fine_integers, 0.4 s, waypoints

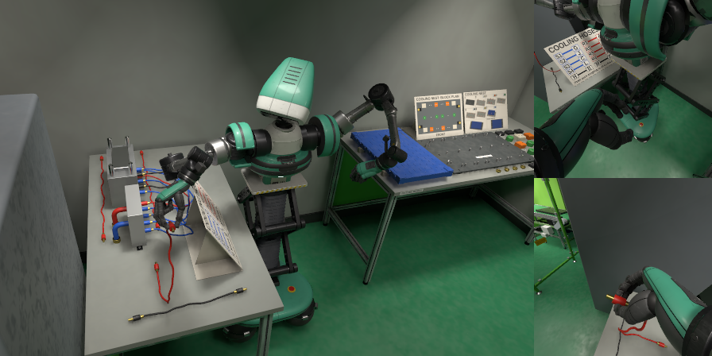R 504 -566 1280, 51 -6 -86, -3 -100 6, 13, tips 15 31 124, 23 59 125, 7 60 125, -10 43 56, -22 41 51. L 254 291 1143, -35 20 -92, 32 94 9, 29, tips 15 -25 124, 24 -69 125, 7 -68 125, -10 -40 66, -21 -39 60. Base. Camera 1444 -670 2093, -76 33 -56, 35 93 8
50434,-56608,128005,29689,-149,8239,1325,1520,3132,12425,2309,5910,12545,701,6005,12515,-1007,4326,5571,-2170,4138,5070,25400,29079,114270,-4281,-27136,-2087,2876,1521,-2489,12417,2413,-6884,12484,652,-6845,12532,-994,-4009,6619,-2120,-3892,5985,0,0,0

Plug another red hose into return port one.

39505,-54432,117357,28983,-4872,6531,0,1731,5008,11827,2156,4924,12214,633,5215,12195,-1020,4355,5547,-2128,4138,5072,25349,29078,114279,-4285,-27141,-2094,2918,1517,-2466,12422,2425,-6856,12488,653,-6911,12536,-997,-4013,6633,-2104,-3952,5931,-7,-7,5
